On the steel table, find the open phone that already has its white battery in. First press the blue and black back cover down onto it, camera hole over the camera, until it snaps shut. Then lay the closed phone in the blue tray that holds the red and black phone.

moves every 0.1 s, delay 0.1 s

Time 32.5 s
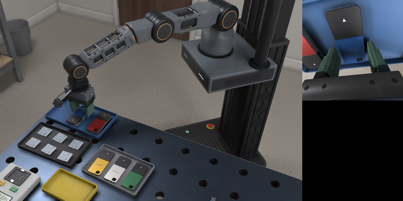C540 R436716500499600498411500545056e507652545

R503460502
R504460503
R504466503
R503479502
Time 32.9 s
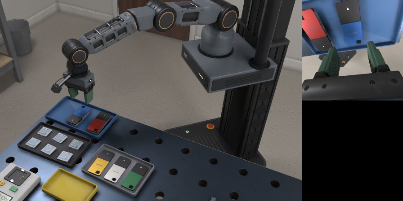C540 R437702501499600498411500545056e508643546

R501491501
hold
R500500500
hold
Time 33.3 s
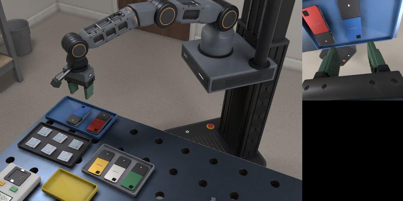C540 R437698501499600498411500545056e509639547

hold
hold
hold
hold
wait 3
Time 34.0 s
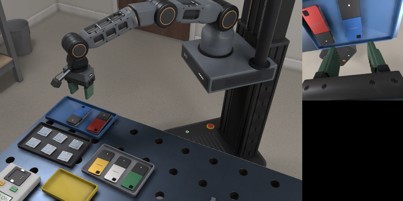C540 R437698501499600498411500545056e509639547

hold
hold
hold
hold
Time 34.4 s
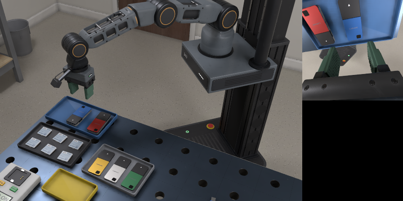C540 R437698501499600498411500545056e509639547

hold
hold
hold
hold
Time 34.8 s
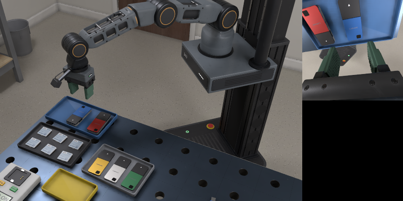C540 R437698501499600498411500545056e509639547

done
